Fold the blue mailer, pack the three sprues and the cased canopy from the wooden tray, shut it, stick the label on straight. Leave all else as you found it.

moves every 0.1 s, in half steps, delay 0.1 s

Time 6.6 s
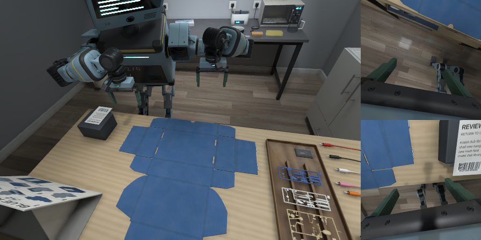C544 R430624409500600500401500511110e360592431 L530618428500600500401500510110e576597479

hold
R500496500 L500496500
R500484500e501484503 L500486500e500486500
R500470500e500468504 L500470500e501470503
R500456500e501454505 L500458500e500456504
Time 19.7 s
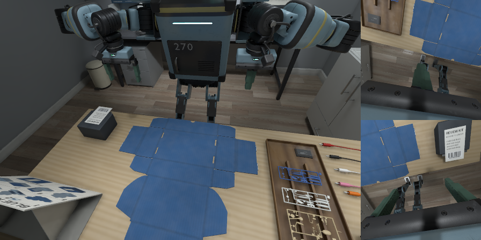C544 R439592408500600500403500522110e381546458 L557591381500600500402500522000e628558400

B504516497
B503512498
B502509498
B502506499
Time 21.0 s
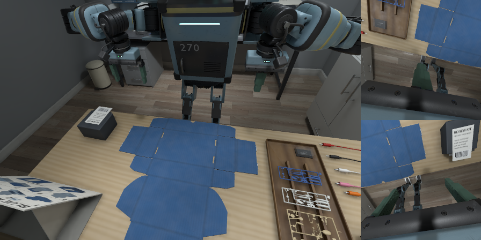C544 R444592406500600500403500523110e387546456 L561591378500600500403500522000e633558396

R494538440500500500460 L434554481500500500540
R488548427500500500460 L421566473500500500540
R486544426500500500460 L422564471500500500540
R489540430500500500460 L422564474500500500540
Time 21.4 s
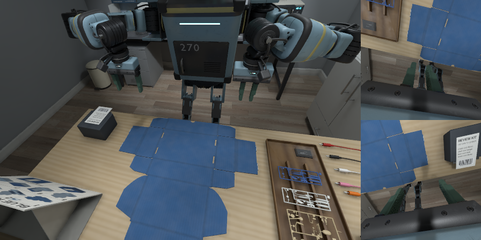C544 R442600393500600501403500523069e390550448 L548602373500600500403500522038e620564388

R491540431497500501460e523514462 L421566475499500502539
R492542429497500501460e527514460 L421566473
R493542428500500500467e529516459 L419564472
R492544425e536518456 L418562469
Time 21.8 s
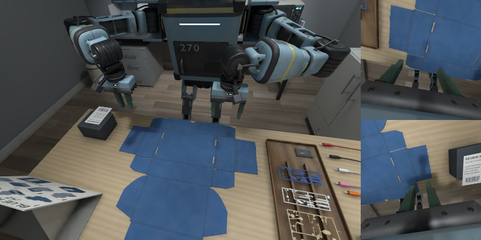C544 R440609378500600501403500523011e396554439 L531616368500600500403500522084e604571383

R491544427e538520457 L421562468
R491544427e540520457 L427564474
R493544428 L437568480500502500500
R493544430497500501500 L458572488e453528504
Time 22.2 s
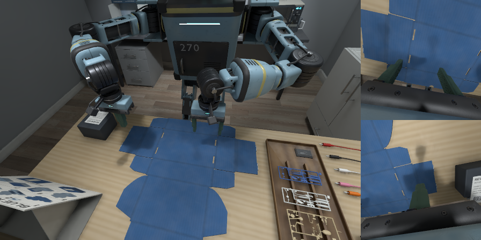C544 R438618362500600501403500523000e406559430 L515630362500600500403500523084e587577382

R495546436 L480570495e477526507
R495552450 L494564499
R497556466 L497558501
R499558478 L498550499
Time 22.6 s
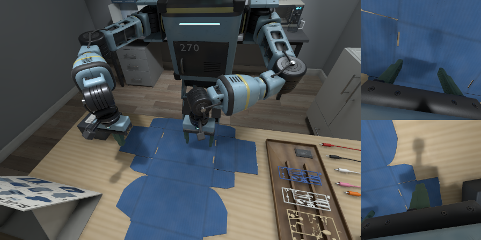C544 R437629350500600501403500523000e415565423 L510645361500600501403500523084e583583383

R502554489 L498540499
R500532496 L501522498
L501524498
hold
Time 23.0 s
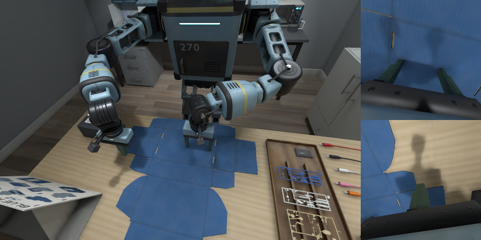C544 R437638349500600500403500523000e418569421 L510649361500600500403500523084e583585384

R499502497
R499504497
R500520496
R500538496
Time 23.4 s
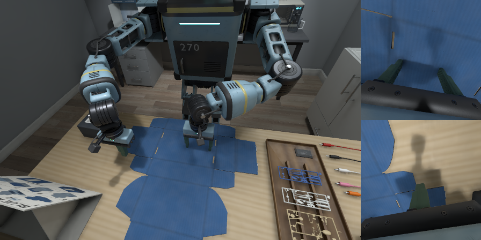C544 R437639349500600500403500523000e418570421 L510649361500600500403500523084e583585384

R500546496
R500546496
R501534494
R503520495
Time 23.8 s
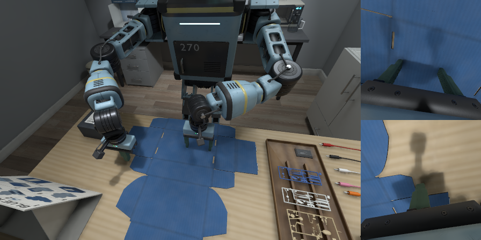C544 R438648348500600500403500523000e421575421 L510649361500600500403500523084e583585384

R506508494
R509502494
R513502494
R511502493
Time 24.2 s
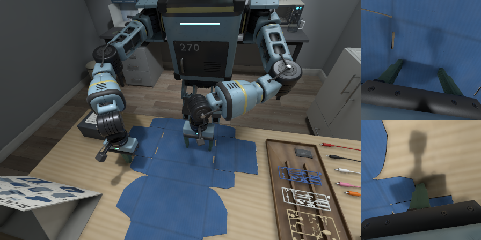C544 R439649348500600500403500523000e422576420 L510649361500600500403500523084e583585384

hold
R508500495499500497500
R508496495497500489500e490492505
R508490495496500479500e478494513
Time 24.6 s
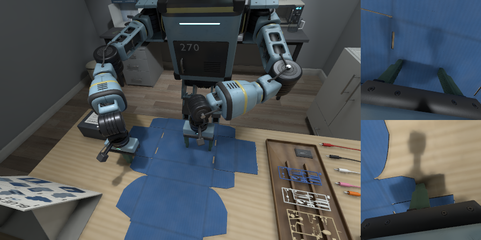C544 R439649348500600500403500524000e421575421 L510649361500600500403500523084e583585384

R509486496493500470500
R509486496491500464500
R512482496490498459500
R515480495490498454500
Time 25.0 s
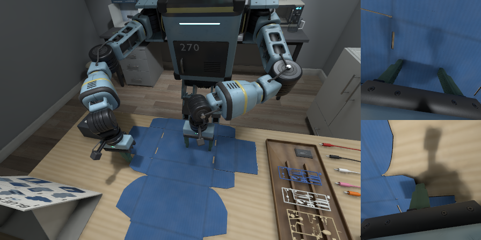C544 R440646348522597494405522523000e414577426 L510649361500600500403500523084e583585384

R518480494490500454500
R520482494491500457500
R522486495491498462500
R525488494493498470500
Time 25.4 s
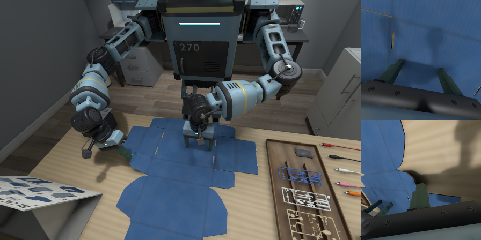C544 R442642347551585487417552520000e410582430 L510649361500600500403500523084e583585384

R530492493497500482500
R541492490500500496500
R548486487503500511500e511480481
R546478486505500522500e517462473
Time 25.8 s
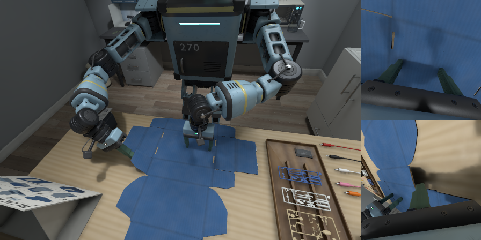C544 R448640346558580486422560519000e412582429 L510649361500600500403500523084e583585384

R553482483506500525500
R558494482505500522500
R557508483506500518500
R552520485506500518500
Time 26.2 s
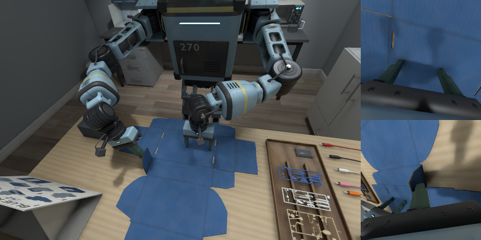C544 R460636343543589489413545521000e420577422 L510649361500600500403500523084e583585384

R543532487504500516500
R535532489503500514500
R510496495505500515500
R489452503506500518500
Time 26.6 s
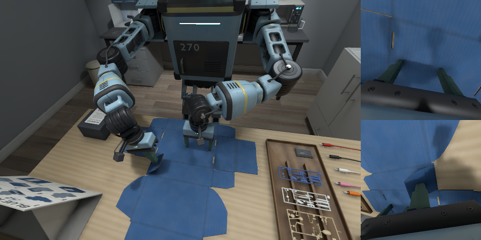C544 R469641341533594492408533522000e428576417 L510649361500600500403500523084e583585384

R472428516505500519500e473442502
R468434534505500519500e458442512
R466454559506500518500
R466478582505500515500
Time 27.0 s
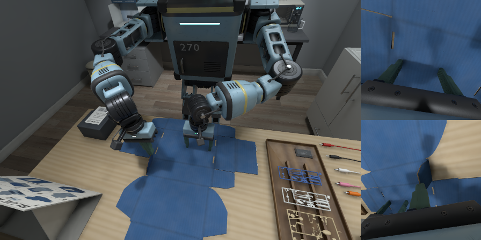C544 R464627347519598495405519523000e420565420 L510649361500600500403500523084e583585384

R467496597504500512500
R469504601504500509500
R473508603505498508500e432488557
R473508605503498507500e439486559
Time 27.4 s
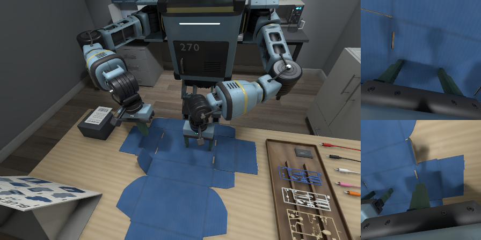C544 R457626368510599497403510524000e403562432 L510649361500600500403500523084e583585384

R474512604503500507500
R477516599505500508500
R481528589505500508500
R486540581503500507500
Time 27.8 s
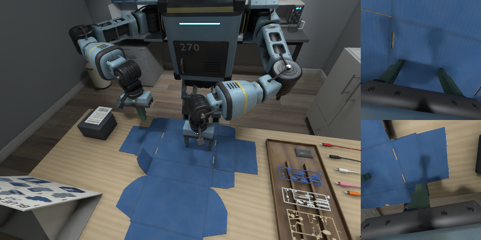C544 R452628390504600498403504523000e393562444 L510649361500600500403500523084e583585384

R492550570504500505500
R499550556502500504500e490516517
R500534531
R500512507502500501500
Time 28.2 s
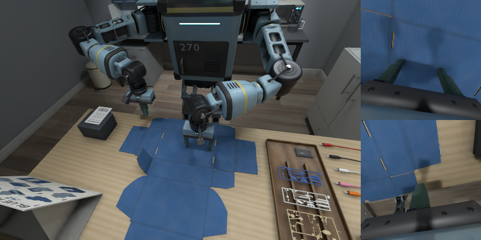C544 R451638405500600500403500523000e390565449 L510649361500600500403500523084e583585384

hold
hold
hold
hold
R499504495
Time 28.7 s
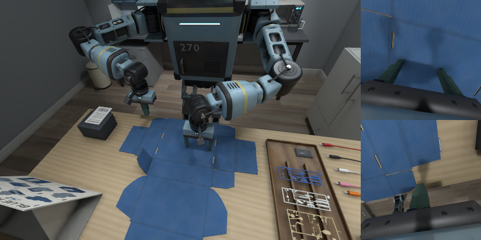C544 R451638405500600500403500524000e390565448 L510649361500600500403500523084e583585384

R497504493
hold
hold
hold
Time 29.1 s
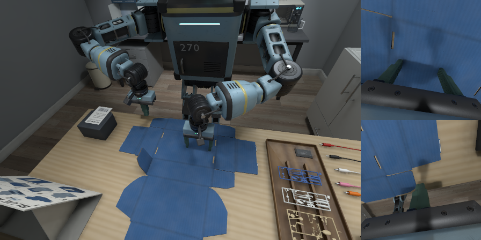C544 R451638405500600500403500523000e390565448 L510649361500600500403500523084e583585384

R499522497
R499542495
R500550496
R501546498
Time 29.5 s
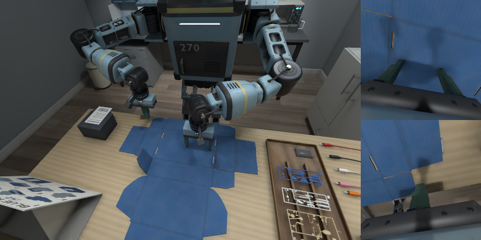C544 R451645405500600500403500524000e391569447 L510649361500600500403500523084e583585384

R501534498
R505520496
R508508495
R512504496
